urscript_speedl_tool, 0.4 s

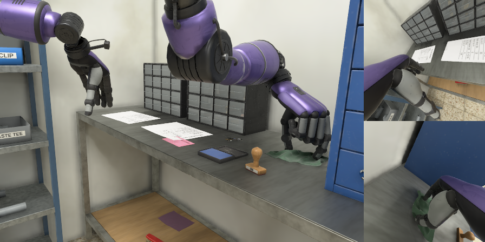R 425 301 922, 1 100 1, 63 0 -78, 46, tips 26 32 217, 26 131 219, 11 76 130, -17 70 116, -37 68 105. L -347 199 1160, 0 100 0, -11 0 -99, 168, tips 26 19 216, 37 -182 218, 7 -183 219, -22 -184 213, -49 -181 180. Camera 1207, 0 22 98, 100 -1 0

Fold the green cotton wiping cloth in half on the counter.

speedl(in_tool([0.002, -0.008, 0.000, 0.01, -0.02, 0.03]), a=5) # right
rq_move(165) # right
set_thumb([0.000, -0.016, 0.000]) # right
set_index([0.002, 0.017, -0.001]) # right
set_middle([0.000, 0.000, 0.000]) # right
set_ring([0.000, 0.000, 0.000]) # right
set_little([0.000, 0.000, 0.000]) # right
speedl(in_tool([0.000, 0.000, 0.000, 0.00, 0.00, 0.00]), a=5) # left
rq_move(0) # left
set_thumb([0.000, 0.000, 0.000]) # left
set_index([0.000, 0.000, 0.000]) # left
set_middle([0.000, 0.000, 0.000]) # left
set_ring([0.000, 0.000, 0.000]) # left
set_little([0.000, 0.000, 0.000]) # left
